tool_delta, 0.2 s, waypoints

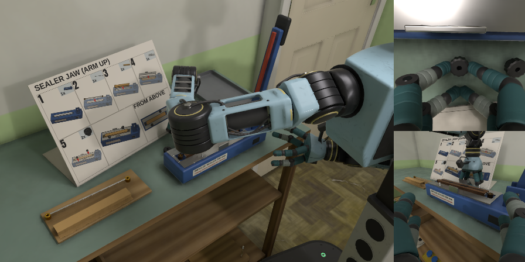R 259 665 803, -98 2 18, 18 -1 98, 112, tips 19 -66 131, 19 66 131, -19 66 131, -19 -66 131. L -16 737 908, 0 100 0, -78 0 -63, 18, tips 18 17 130, 19 -17 131, -19 -4 126, -19 7 127. Base. Camera 757, 2 62 79, 100 -4 0

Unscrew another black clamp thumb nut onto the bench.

R500500500500500500500t500500500i500500500m500500500r500500500 L500500500500500500501t500502500i500498500m500498500r500502500 B500500500
